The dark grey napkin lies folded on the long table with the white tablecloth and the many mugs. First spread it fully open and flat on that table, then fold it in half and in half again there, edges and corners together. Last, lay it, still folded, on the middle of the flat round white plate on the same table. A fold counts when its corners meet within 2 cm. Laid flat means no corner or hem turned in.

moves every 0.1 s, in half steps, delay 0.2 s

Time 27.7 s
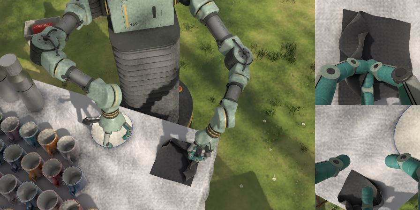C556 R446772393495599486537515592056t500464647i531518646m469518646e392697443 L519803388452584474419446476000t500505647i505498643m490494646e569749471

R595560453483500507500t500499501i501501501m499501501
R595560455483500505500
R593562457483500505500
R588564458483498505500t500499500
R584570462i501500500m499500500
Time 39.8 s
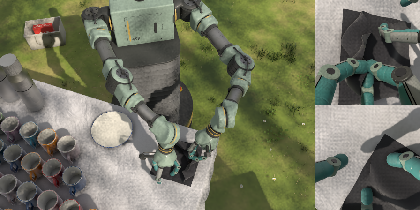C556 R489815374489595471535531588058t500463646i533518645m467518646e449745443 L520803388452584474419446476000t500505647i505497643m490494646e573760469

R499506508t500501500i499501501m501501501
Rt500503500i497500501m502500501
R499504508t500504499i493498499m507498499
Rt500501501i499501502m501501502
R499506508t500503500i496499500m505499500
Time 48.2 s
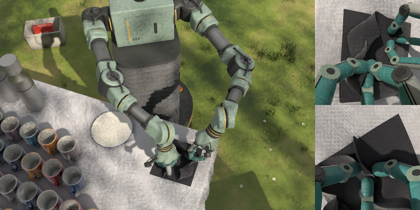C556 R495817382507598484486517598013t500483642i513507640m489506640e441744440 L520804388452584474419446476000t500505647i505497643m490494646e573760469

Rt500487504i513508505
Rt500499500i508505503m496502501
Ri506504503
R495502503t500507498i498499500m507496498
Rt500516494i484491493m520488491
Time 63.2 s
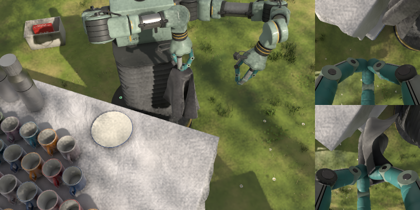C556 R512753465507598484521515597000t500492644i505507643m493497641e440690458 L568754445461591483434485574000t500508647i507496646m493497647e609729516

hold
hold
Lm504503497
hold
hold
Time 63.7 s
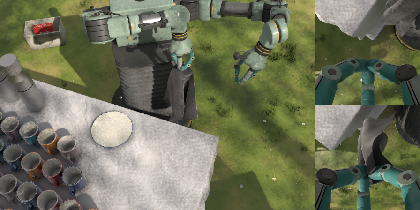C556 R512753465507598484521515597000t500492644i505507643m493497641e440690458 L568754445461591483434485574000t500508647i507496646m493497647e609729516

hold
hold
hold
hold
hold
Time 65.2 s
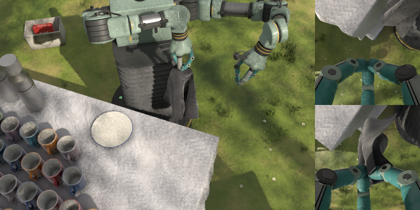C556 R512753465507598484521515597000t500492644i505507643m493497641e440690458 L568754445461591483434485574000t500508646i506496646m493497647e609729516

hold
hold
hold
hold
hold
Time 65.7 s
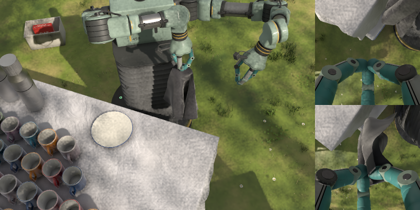C556 R512753465507598484521515597000t500492644i505507643m493497641e440690458 L568754445461591483434485574000t500508646i506496646m493497647e609729516

hold
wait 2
R498458500495500493500 L497502504498496510500t500500499i498501498m502501498
R499420496490500488500 L497506504499490520500t500510500i507496500m493496500
R499386494487500484500 L497512504499484530500t500520501i518490501m481489501
R499376496485500483500 L497512506501480533500t500525501i521488501m478487501
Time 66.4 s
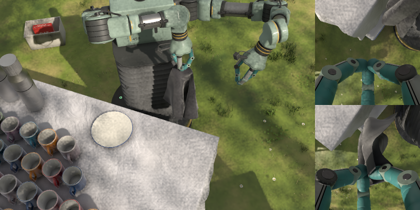C556 R512753464507598483521515597000t500492644i505507643m493497641e440690458 L568754445461590483434485574000t500508646i506496646m493497647e609729516

R501374496485498483500 L497514506500480535500t500518500
R499376494483498483500 L497514504500480535500
R498380489483498481500 L495516503500482535500t500502500
R496386485483500483500 L495514503501482533500
R492398474485500483500 L493514503502482533500t500499500m500499500
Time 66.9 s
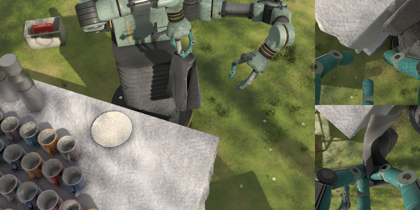C556 R513729463519595474522522595000t500492644i505507643m493497641e433678466 L567756445444580477430470565049t500534647i527484647m471485647e612736523

R490410464486500487500 L492514501502484535500
R486424453488500490500 L492514499504486535500
R483432446488500490500 L490516496504486535500t500499500m501500500
R481436444488500490500 L490516498506486536500
R479438444488500490500 L488516498506486536500
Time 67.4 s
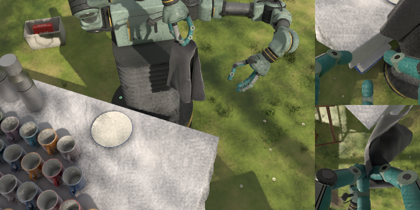C556 R512709457528589464525529592000t500492644i505507643m493497641e427672472 L566760445430565471432452556051t500534647i528484647m471483647e614741530

R478440439486500489500 L488514498504486537500
R477446433486500489500 L486514498504486537500
R474460416485502493500 L479514494507488540500
R469472399483502495500 L471516491509490542500
R463484384482504497500 L466516488510490546500
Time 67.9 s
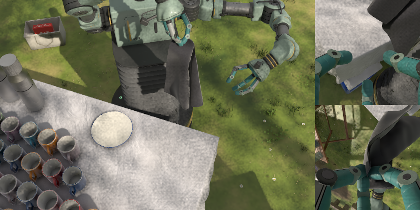C556 R509697444534583457527535590000t500492644i505507643m492497641e422671472 L564763444419547465442434548050t500533647i528484647m471483647e614745534

R463494382482504499500 L464516486510490546500
R470498414 L471512491508492534500
R481498454
R492496486496500499500
L497496504
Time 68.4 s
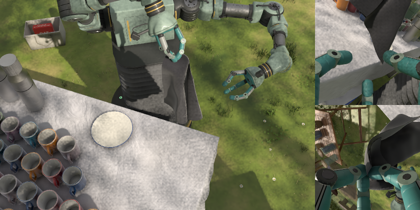C556 R503694422535577447529544585000t500492644i505507643m492497641e418674468 L558766441411523462462416539050t500533647i528484647m471483647e614749534

hold
hold
hold
hold
hold
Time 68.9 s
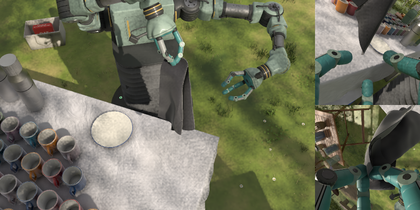C556 R502693420535577446529546584000t500492644i505507643m492497641e418674468 L557766441410521461464415538050t500533647i528484647m471483647e614749535

hold
hold
hold
hold
hold
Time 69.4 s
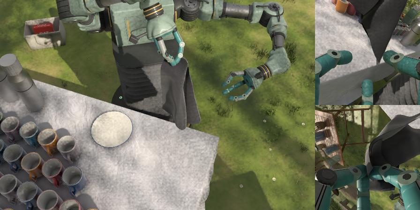C556 R502693420535577446529546584000t500492644i505507643m492497641e418674468 L557766441410521461463415538050t500533647i528484647m471483647e614749535

hold
hold
hold
hold
hold
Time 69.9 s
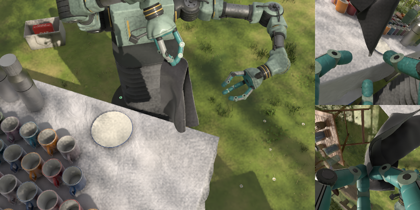C556 R502693420535577446529546584000t500492644i505507643m492497641e418674468 L557766441410521461463415539050t500533647i528484647m471483647e614749535

hold
hold
hold
hold
hold
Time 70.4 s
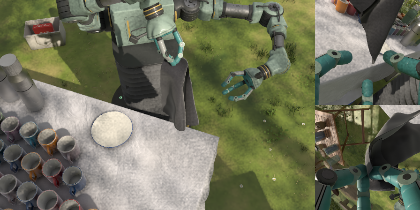C556 R502693420535577446529546584000t500492644i505507643m492497641e418674468 L557766441410521461463415538050t500533647i528484647m471483647e614749535

hold
hold
hold
hold
hold
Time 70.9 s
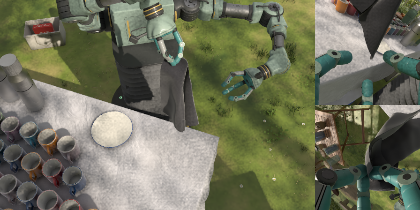C556 R502693420535577446529546584000t500492644i505507643m492497641e418674468 L557766441410521461463415538050t500533647i528484647m471483647e614749535

hold
hold
hold
hold
hold
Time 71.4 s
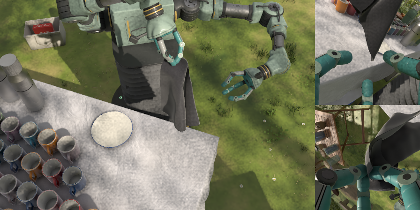C556 R502693420535577446529546584000t500492644i505507643m492497641e418674468 L557766441410521461463415538050t500533647i528484647m471483647e614749535

hold
hold
hold
hold
hold
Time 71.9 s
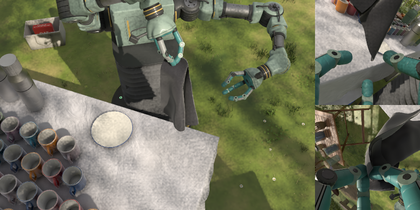C556 R502693420535577446529546584000t500492644i505507643m492497641e418674468 L557766441410521461463415538050t500533647i528484647m471483647e614749535

hold
hold
hold
hold
hold
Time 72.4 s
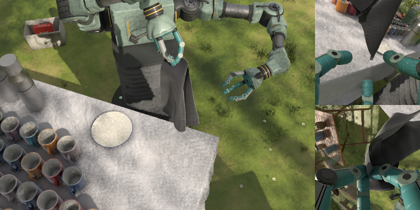C556 R502693420535577446529546584000t500492644i505507643m492497641e418674468 L557766441410521461463415538050t500533647i528484647m471483647e614749535

hold
hold
hold
hold
hold
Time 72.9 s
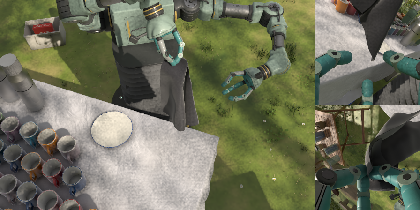C556 R502693420535577446529546584000t500492644i505507643m492497641e418674468 L557766441410521461463415538050t500533647i528484647m471483647e614749535

R501500496506512491500 L490498500498496500500
R504504490511522484500 L480498501498490502500
R507508485514532476500 L474500500498486502500
R507508483514534476500 L470500499498486502500
R507508481515536474500 L470500499498486502500
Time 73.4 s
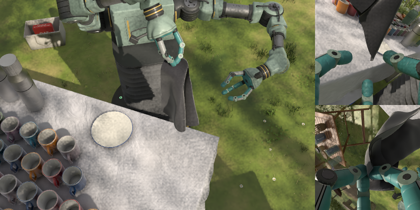C556 R503694419535577446535543584000t500492644i505507643m492497641e418675467 L556766441411521459463415538050t500533647i528484647m471483647e614749535

R507508481517536474500 L470500499498484502500
R505508481517536474500 L470500499500484502500
R507508483517534474500 L472500499500484502500
R507508483517534474500 L471500501500484502500
R507508483517534474500 L471500501498484502500
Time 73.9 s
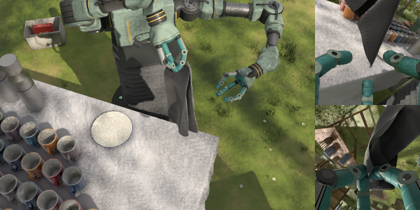C556 R505696415535577446561525575000t500492644i505507643m492497641e421677465 L551767440416519450460415535050t500533647i528484647m471483647e614749538

R507508481515536474500 L470500499498484502500
R505508481514536476500 L470500499498486502500
R507508481514536476500 L470500499498486502500
R507508483517536474500 L470500499498484502500
R507508483517536474500 L470500499498484502500
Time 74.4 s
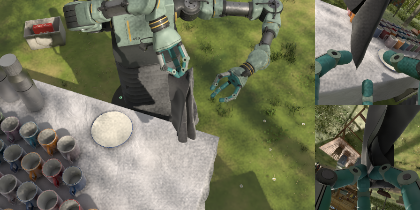C556 R507698411535576446580505560000t500492644i505507643m492497641e424680462 L545767439421517441458415531050t500533647i528484647m471483647e615749540

R507508483517536474500 L470500499498484502500
R507508483517534474500 L470500499500484502500
R507508481517534474500 L470502499500484502500
R507508481515534474500 L470500499498484502500
R505508483514534476500 L472500499498486502500
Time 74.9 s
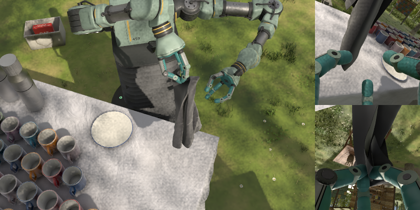C556 R509700407535577446592484537000t500492644i505507643m492497641e427682461 L540768438428516432456415528050t500533647i528484647m471483647e615749540

R504504489509524483500 L480498501498490502500
R501502496506514491500 L487496502
hold
hold
hold
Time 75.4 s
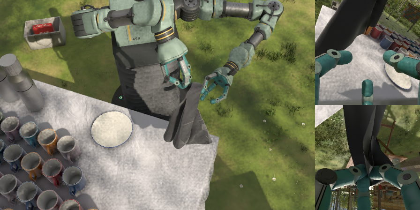C556 R511702403535576446593468516000t500492644i505507643m492497641e429685459 L536769438434514426454414525050t500533647i528484647m471483647e614749538

hold
hold
R496496501
L496496499
R494496501
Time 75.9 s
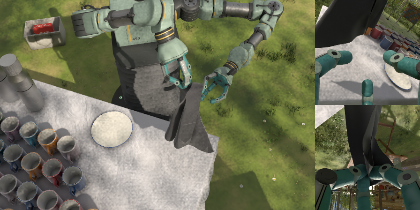C556 R511702403535577446593468515000t500492644i505507643m492497641e429685459 L535768438434514426455414524050t500533647i528484647m471483647e614748538

hold
hold
hold
hold
hold
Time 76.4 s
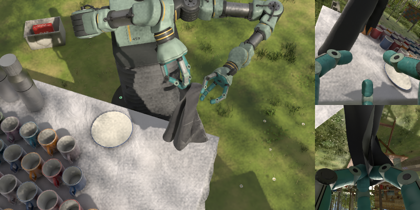C556 R510702403535577446593468515000t500492644i505507643m492497641e429685459 L535768437434514426455414525050t500533647i528484647m471483647e614748538

hold
hold
hold
hold
hold
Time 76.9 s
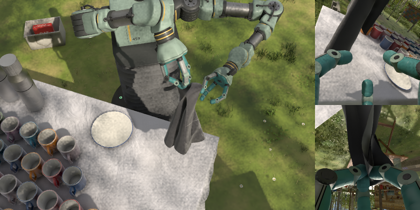C556 R510702403535577446593468516000t500492644i505507643m492497641e429685459 L535768438434514426455414525050t500533647i528484647m471483647e614748538

hold
hold
hold
hold
hold
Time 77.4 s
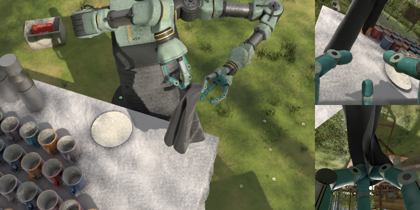C556 R510702403535577446593468516000t500492644i505507643m492497641e429685459 L535768438434514426455414525050t500533647i528484647m471483647e614748538

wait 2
L494496499500498500500t500499500i499501500m502501500
L480494488498490502500t500494500i495503500m505503500e497498471
L464494476498480502500e493496444
L450496463498470500500t500495500i496503500m505503500e488500417
L441498453500462500500t500494498i493504497m508505497e476508388
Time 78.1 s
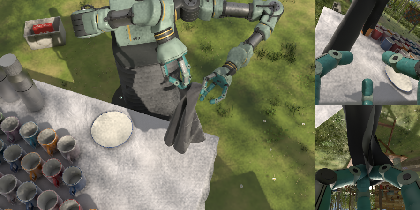C556 R510702403535577446593468516000t500492644i505507643m492497641e429685459 L534768436436513424455414524044t500530647i526485647m474485647e614748537

L434500448498458500500t500499500i499501500m501501500e462520364
L428498445498454500500
L426498445498452500500
L427496443498452502500m499499500
L432496450496456501500
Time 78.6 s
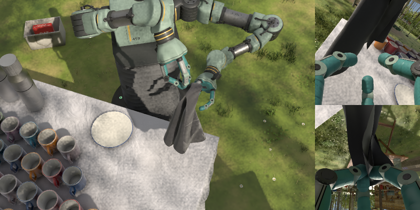C556 R510702403535577446593468515000t500492644i505507643m492497641e429685459 L523768426458512410450414512035t500526647i522488646m478488647e610750515

L453494466
L474494483498482500500
hold
hold
hold
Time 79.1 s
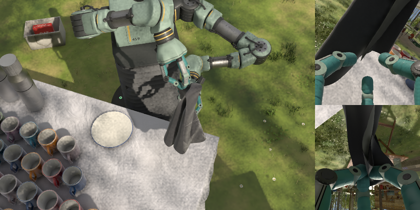C556 R510702403535577446593468515000t500492644i505507643m492497641e429684459 L513768417479510403449414502036t500526647i522487647m478487647e594758488

hold
R496498501 L498498502
hold
hold
hold
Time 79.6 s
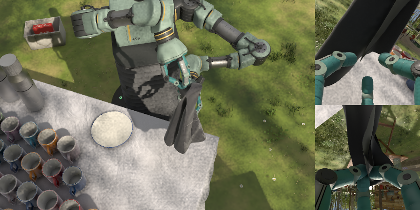C556 R510702403535577446593468516000t500492644i505507643m492497641e429684459 L513768417480510403449414501036t500526647i522487647m478487647e593758487

hold
hold
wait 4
L492498478
L487500455
L484500438
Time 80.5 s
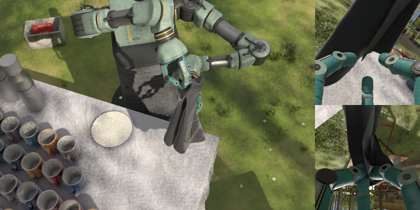C556 R510702403535577446593468516000t500492644i505507643m492497641e429684459 L513768417480510403449414501036t500526647i522487647m478487647e593759487

L484500438
L486500449
L488500461
L492498476
hold
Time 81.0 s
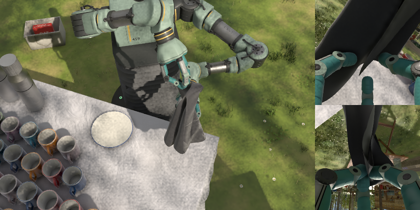C556 R510702403535577446593468515000t500492644i505507643m492497641e429684459 L511769407480510403449414501036t500526647i522487647m478487647e590758483

hold
Lt500497500i497501500m503501500
Lt500493498i492504497m508505497
Lt500497500i498501500m502501500
Lt500493497i491505496m509505496
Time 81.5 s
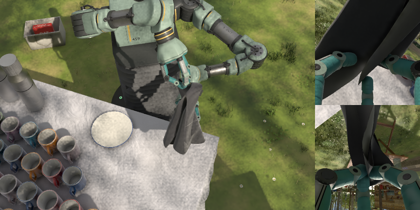C556 R510702403535577446593468516000t500492644i505507643m492497641e429684459 L510769404480510403449414501035t500526647i522487647m478487647e588757482

Lt500499501i500500502m500500502
Lt500495498i494503498m505503498
Lt500501502i502499502m498499502
Lt500495498i493504497m507504497
Lt500499502i500500502m500500502
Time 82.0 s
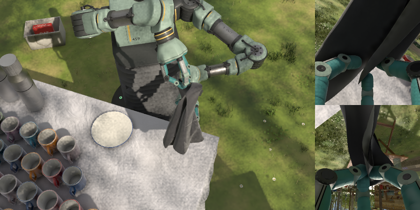C556 R510702403535577446593468516000t500492644i505507643m492497641e429684459 L510769404480510403449414501020t500519646i516491646m484491645e588757482

Lt500496499i494504498m505503498
Lt500501501i503499502m498499502
Lm498499501
Lt500499501i501499502m500500502
Lt500495498i493504497m506504497
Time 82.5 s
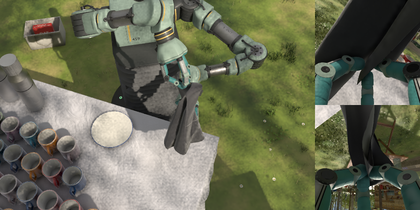C556 R510702403535577446593468516000t500492644i505507643m492497641e429684459 L510769404480510403449414501013t500516646i512493645m488493645e588757482

Lt500498500i498501500m502501500
Lt500493497i491505495m509505495
Lt500488494i484509490m516509490
Lt500498502i499501502m501501502
Lt500501503i504497503m496496503
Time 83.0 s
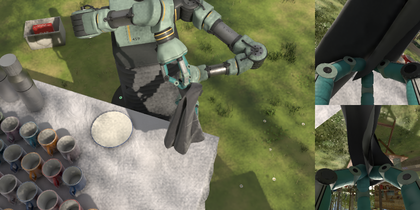C556 R510702403535577446593468516000t500492644i505507643m492497641e429684459 L510769404480510403449414501004t500511645i509495644m492495644e588757482

Lt500496498i490504495m508503496
Lt500482489i475513482m523512483
Lt500475482i467518471m532518472
Lt500478485i468516473m530515474
hold
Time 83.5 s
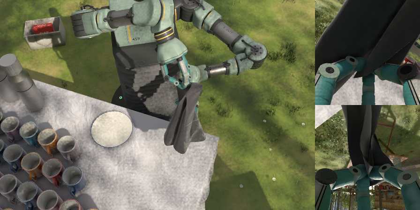C556 R510702403535577446593468516000t500492644i505507643m492497641e429684459 L510769404480510403449414501000t500506644i508497645m493499644e588757482

Lm529514475
hold
hold
hold
hold
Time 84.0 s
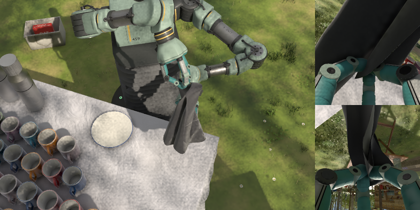C556 R510702403535577446593468516000t500492644i505507643m492497641e429684459 L510769404480510403449414501000t500506644i507498645m493499644e588757482

hold
hold
hold
hold
hold
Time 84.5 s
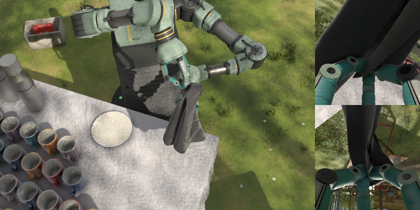C556 R510702403535577446593468516000t500492644i505507643m492497641e429684459 L510769404480510403449414501000t500506644i507498645m493498644e589757482

hold
hold
hold
hold
hold
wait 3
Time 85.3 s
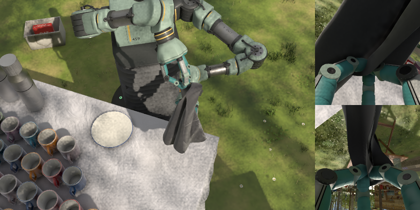C556 R510702403535577446593468516000t500492644i505507643m492497641e429684459 L510769404480510403449414501000t500506644i507498645m494498644e588757482

hold
hold
hold
hold
hold
